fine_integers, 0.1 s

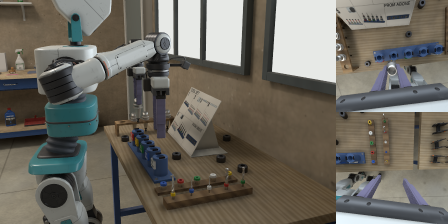R 349 -411 290, 0 0 -100, 0 -100 0, 80. L 319 169 261, 0 1 -100, 18 -98 -1, 31. Base. Camera 235 -1360 580, 14 96 -24, 99 -15 -1
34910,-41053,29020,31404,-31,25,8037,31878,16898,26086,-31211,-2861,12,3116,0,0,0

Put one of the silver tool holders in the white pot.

34850,-41079,29025,31423,-29,29,8037,33017,11933,26286,-31270,-3142,-11,0,1,-2,-2
